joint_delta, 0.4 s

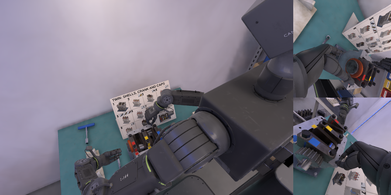R joints 31 9 -58 83 46 -60 -28, 436 95 197, 1 0 -100, 21 98 0, 0, tips 12 31 104, 13 48 105, 5 38 52, -9 36 47, -18 35 43. L joints 11 50 -34 54 127 -70 22, 390 327 171, -15 -99 -3, -51 5 86, 81, tips 12 11 103, 18 -89 104, 3 -90 105, -11 -90 102, -23 -87 86. Torso joints 937. Base. Camera -35 369 976, 61 -33 -72, -51 -86 -4

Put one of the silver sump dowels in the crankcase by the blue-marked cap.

R498498499489501509492500t501514495i503486494m500500500r500499500l500500500 L501499500499500499500500t500501500i500501500m500500500r500500500l500499499 B500500500
